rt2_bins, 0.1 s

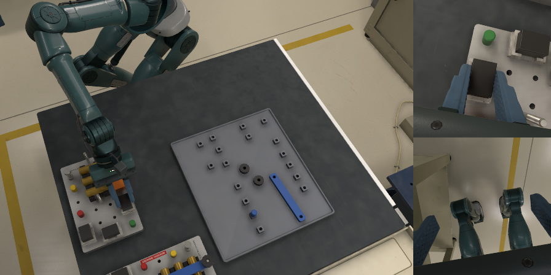R 416 -29 228, 0 0 -100, 0 -100 0, 110. L 417 634 50, 15 58 -80, 96 -26 -1, 27. Base. Camera 516 1039 1034, -35 -37 -86, -77 63 4

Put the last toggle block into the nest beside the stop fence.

0 128 128 128 128 128 128 0 128 128 127 128 128 128 254 128 128 128
